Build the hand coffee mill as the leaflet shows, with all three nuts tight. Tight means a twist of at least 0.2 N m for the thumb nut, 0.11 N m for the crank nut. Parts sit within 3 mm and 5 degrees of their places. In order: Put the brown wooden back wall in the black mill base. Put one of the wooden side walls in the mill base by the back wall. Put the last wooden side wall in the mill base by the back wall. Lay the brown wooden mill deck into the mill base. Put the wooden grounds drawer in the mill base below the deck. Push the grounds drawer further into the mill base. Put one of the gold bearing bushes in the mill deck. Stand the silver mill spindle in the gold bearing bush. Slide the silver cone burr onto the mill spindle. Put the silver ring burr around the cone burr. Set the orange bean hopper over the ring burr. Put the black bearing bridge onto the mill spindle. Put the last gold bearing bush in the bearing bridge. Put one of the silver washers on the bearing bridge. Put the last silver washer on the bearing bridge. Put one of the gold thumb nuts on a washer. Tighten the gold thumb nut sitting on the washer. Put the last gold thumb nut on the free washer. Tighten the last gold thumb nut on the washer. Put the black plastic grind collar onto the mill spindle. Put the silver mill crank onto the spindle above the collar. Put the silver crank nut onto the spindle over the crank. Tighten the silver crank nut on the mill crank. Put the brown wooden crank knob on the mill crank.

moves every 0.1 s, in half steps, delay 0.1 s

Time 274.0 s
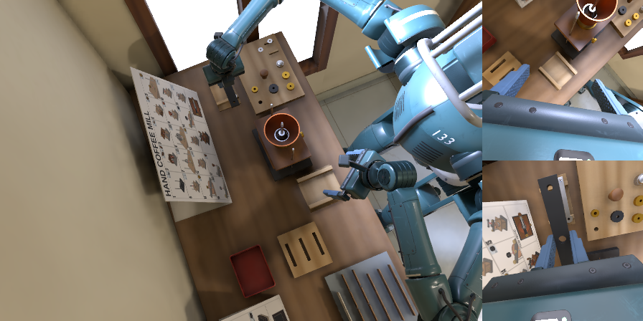C572 R464772401495599516593499536025e519712446 L539756321459587527555500584110e579712232

R540446461
R549460449502498499500
R554468446
R556472445e496478484
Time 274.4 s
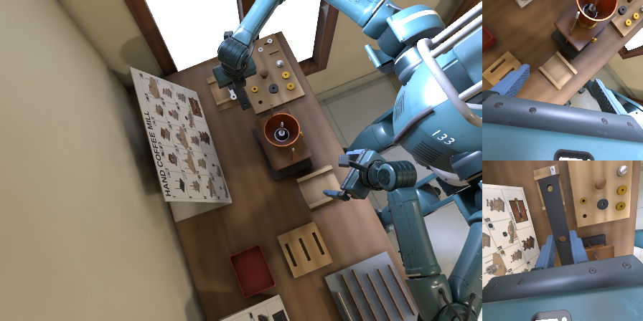C572 R474762391494599516592499539025e519708446 L539756321459587527555500584110e579712232

R554478446e494478481
R554478441e490480474
R553476440e488478470
R554474441e487478466
